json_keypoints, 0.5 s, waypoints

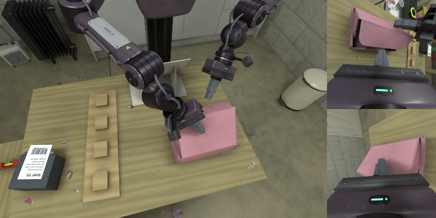R 701 -29 153, 27 62 -74, -1 -77 -64, 0. L 584 41 161, 54 -43 -73, -4 -87 48, 0. Base. Camera 889 -203 668, -49 12 -86, 22 97 1
{"right": {"points": [668.6, -103.0, 241.7, 701.1, -21.3, 159.4, 701.0, -36.6, 146.6]}, "left": {"points": [519.6, 91.8, 248.2, 584.0, 32.0, 166.0, 584.8, 49.5, 156.3]}, "base": [0.0, 0.0, 0.000]}

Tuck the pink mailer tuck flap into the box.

{"right": {"points": [668.8, -103.3, 241.2, 701.3, -21.6, 158.9, 701.1, -37.2, 145.8]}, "left": {"points": [545.9, 79.0, 254.9, 596.3, 8.6, 171.2, 596.3, 25.4, 159.6]}, "base": [-0.1, -0.1, 0.000]}
